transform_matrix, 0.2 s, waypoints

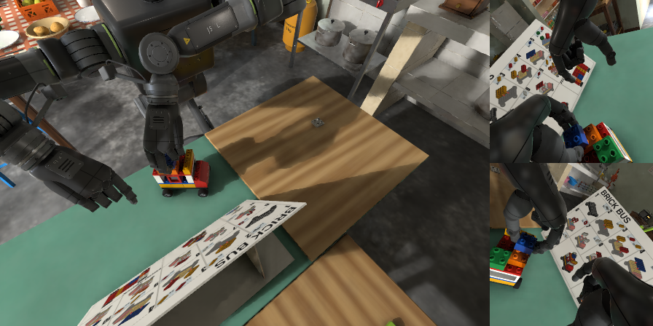R 438 -326 162, 0 0 -100, 83 56 0, 52, tips 15 1 124, 15 93 125, 7 44 74, -10 41 66, -21 39 60. L 417 -199 148, -1 -2 -100, -80 61 0, 25, tips 14 -26 124, 23 -66 125, 6 -66 125, -10 -43 56, -22 -42 51. Base. Camera 768 -229 592, -44 32 -84, 59 80 -1
right matrix: -0.562 0.827 -0.004 0.438 0.827 0.562 0.000 -0.326 0.002 -0.003 -1.000 0.162; gripper: 0.052; thumb: 0.015 0.001 0.124; index: 0.015 0.093 0.125; middle: 0.007 0.044 0.074; ring: -0.010 0.041 0.066; little: -0.021 0.039 0.060
left matrix: -0.606 -0.795 -0.012 0.417 -0.795 0.606 -0.019 -0.199 0.022 -0.002 -1.000 0.148; gripper: 0.025; thumb: 0.014 -0.026 0.124; index: 0.023 -0.066 0.125; middle: 0.006 -0.066 0.125; ring: -0.010 -0.043 0.056; little: -0.022 -0.042 0.051
base: 0.000 0.000 0.000

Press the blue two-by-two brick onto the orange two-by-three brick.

right matrix: -0.562 0.827 -0.003 0.438 0.827 0.562 -0.001 -0.327 0.001 -0.003 -1.000 0.162; gripper: 0.053; index: 0.015 0.094 0.125
left matrix: -0.600 -0.800 -0.006 0.417 -0.800 0.600 -0.011 -0.199 0.013 -0.002 -1.000 0.140; gripper: 0.010; thumb: 0.018 -0.064 0.108; index: 0.021 -0.046 0.118; middle: 0.005 -0.047 0.117; little: -0.021 -0.041 0.052
base: 0.000 0.000 0.001
